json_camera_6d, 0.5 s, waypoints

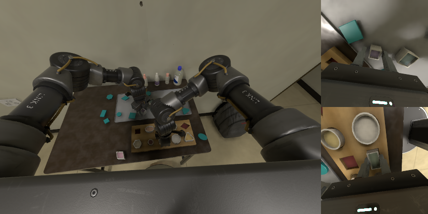R 18 191 657, 0 56 83, 12 82 -55, 28. L -118 25 772, 0 55 83, 63 -64 43, 46. Base. Camera 687, 0 -56 -83
{"right": {"position": [0.018, 0.191, 0.657], "rotation": [0.992, -0.102, 0.070, 0.124, 0.824, -0.553], "gripper": 0.028}, "left": {"position": [-0.118, 0.025, 0.772], "rotation": [-0.773, -0.527, 0.352, 0.634, -0.644, 0.428], "gripper": 0.046}, "base": [0.000, 0.000, 0.000]}

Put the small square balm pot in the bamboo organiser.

{"right": {"position": [0.018, 0.191, 0.658], "rotation": [0.992, -0.103, 0.073, 0.126, 0.823, -0.554], "gripper": 0.039}, "left": {"position": [-0.118, 0.025, 0.772], "rotation": [-0.781, -0.520, 0.346, 0.625, -0.646, 0.439], "gripper": 0.021}, "base": [0.000, 0.000, 0.000]}
